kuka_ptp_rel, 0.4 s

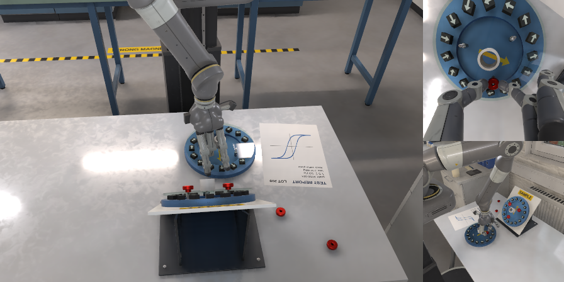R joints 36 73 24 128 60 -35 -77, 363 -30 795, 0 0 -100, 98 18 0, 19, tips 0 -23 175, 30 103 173, 0 20 178, -30 98 175. Torso joints 961. Base. Camera 1176 -184 1600, -71 15 -69, 20 98 1

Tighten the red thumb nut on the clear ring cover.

PTP_REL {A1 1.71, A2 0.45, A3 1.44, A4 0.36, A5 1.32, A6 -2.00, A7 4.74}
GRIP(4.2)
SET_torso({t1 -2.9})
